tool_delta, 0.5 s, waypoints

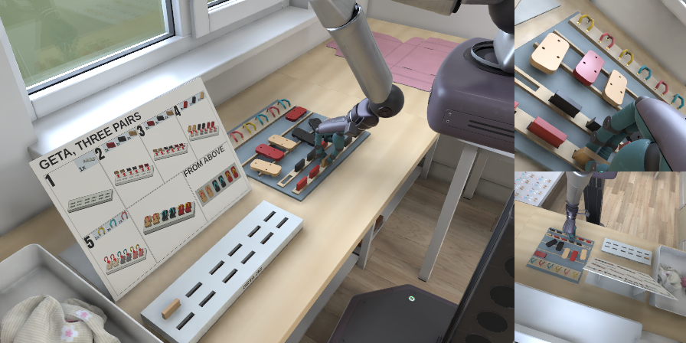R 183 670 926, -3 100 3, -79 -5 61, 3, tips 15 37 124, 24 55 126, 6 56 126, -9 40 60, -21 40 55. Base. Camera 703, 0 61 79, 100 0 0

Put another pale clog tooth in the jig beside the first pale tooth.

R522502453498502500497t502513496i498492497m500495497r500501497l500501497
